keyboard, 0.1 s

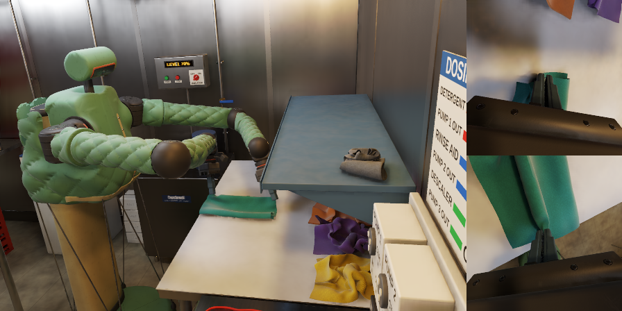R -141 686 1455, 5 92 -38, -35 -34 -87, 2. L 113 687 1365, 23 87 -43, -41 -32 -85, 3. Base. Camera 1646, -3 34 94, 100 8 0

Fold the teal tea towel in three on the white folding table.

R> d1 f2 w3 x2 L> d1 f2 w3 k1 z3
